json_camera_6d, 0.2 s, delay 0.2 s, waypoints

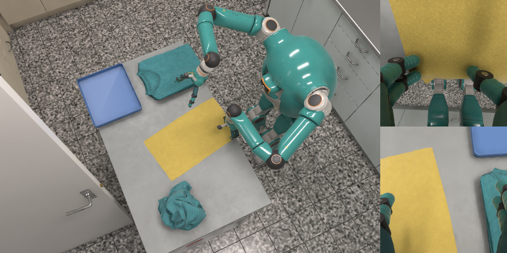R -29 -169 1750, -55 56 62, -42 -83 38, 126, tips 0 -75 146, 12 74 146, -12 74 146. L 214 21 1930, 1 40 91, -42 -83 37, 60, tips 0 39 145, 12 -38 146, -12 -38 147. Base. Camera 1794, -1 -40 -92
{"right": {"position": [-0.029, -0.169, 1.750], "rotation": [-0.726, 0.053, -0.686, -0.416, -0.828, 0.376], "gripper": 0.126, "thumb": [0.000, -0.075, 0.146], "index": [0.012, 0.074, 0.146], "middle": [-0.012, 0.074, 0.146]}, "left": {"position": [0.214, 0.021, 1.930], "rotation": [-0.909, 0.387, -0.157, -0.417, -0.829, 0.373], "gripper": 0.060, "thumb": [0.000, 0.039, 0.145], "index": [0.012, -0.038, 0.146], "middle": [-0.012, -0.038, 0.147]}, "base": [0.000, 0.000, 0.000]}

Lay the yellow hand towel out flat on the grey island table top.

{"right": {"position": [-0.029, -0.168, 1.750], "rotation": [-0.729, 0.055, -0.682, -0.412, -0.830, 0.375], "gripper": 0.126, "thumb": [0.000, -0.076, 0.146], "index": [0.012, 0.074, 0.146], "middle": [-0.012, 0.074, 0.146]}, "left": {"position": [0.218, 0.018, 1.932], "rotation": [-0.909, 0.387, -0.156, -0.417, -0.830, 0.370], "gripper": 0.060, "thumb": [0.000, 0.039, 0.145], "index": [0.012, -0.037, 0.146], "middle": [-0.012, -0.038, 0.147]}, "base": [0.001, 0.000, -0.001]}
